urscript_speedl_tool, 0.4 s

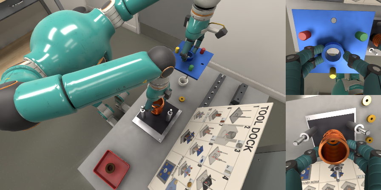R 28 471 212, 1 100 1, 69 -1 73, 45, tips 0 -31 145, 12 32 146, -12 30 146. L 151 376 370, 0 100 0, -61 0 -79, 34, tips 0 26 145, 12 -25 146, -12 -24 146. Base. Camera 634, -5 88 47, 100 6 0

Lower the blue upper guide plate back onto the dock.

speedl(in_tool([-0.001, -0.002, 0.058, 0.00, 0.00, 0.00]), a=5) # right
rq_move(194) # right
set_thumb([0.000, 0.000, 0.000]) # right
set_index([0.000, 0.000, 0.000]) # right
set_middle([0.000, 0.000, 0.000]) # right
speedl(in_tool([0.000, 0.000, 0.000, 0.00, 0.00, 0.00]), a=5) # left
rq_move(217) # left
set_thumb([0.000, 0.000, 0.000]) # left
set_index([0.000, 0.000, 0.000]) # left
set_middle([0.000, 0.000, 0.000]) # left
set_base([0.000, 0.000, 0.000])
